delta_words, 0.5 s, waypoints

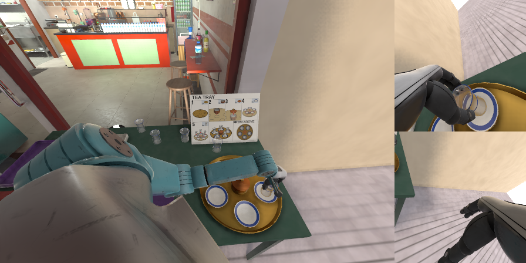R 446 463 -86, 0 100 0, 79 0 62, 96, tips 15 -12 123, 21 106 124, 4 106 125. L 315 584 310, 0 100 0, -90 0 -44, 45, tips 15 -15 124, 21 -76 125, 4 -75 125. Base. Head 52 42. Camera 673, 0 67 74, 100 0 0

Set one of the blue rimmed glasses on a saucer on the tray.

L left 1 down 4 tipaway 0 open 1t500501500i500499500m500499500 B500500500
